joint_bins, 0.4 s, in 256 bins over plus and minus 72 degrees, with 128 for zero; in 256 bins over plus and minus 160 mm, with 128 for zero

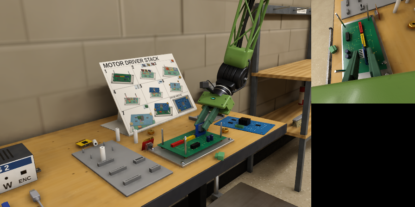R joints 9 52 114 93 47 19, 859 52 846, 33 69 -64, 91 -42 0, 22. Torso joints 662. Base. Camera 649 840 1157, 41 -88 -26, -91 -41 -5

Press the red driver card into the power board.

127 125 122 113 131 139 72 128 128 128 128
